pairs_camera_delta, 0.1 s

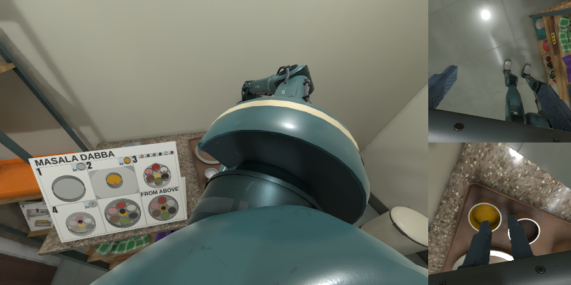R 169 -102 839, -1 73 69, 81 40 -42, 24. L -508 277 -39, 0 73 68, 41 -62 67, 110. Base. Head -66 43. Camera 1440, 0 -73 -68

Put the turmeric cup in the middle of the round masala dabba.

R: position x=+0 y=+1 z=+3 rotation rx=+0.3 ry=+0.2 rz=+0.2 | L: position x=+0 y=+0 z=+0 | head pan=+0.2 tilt=+0.0
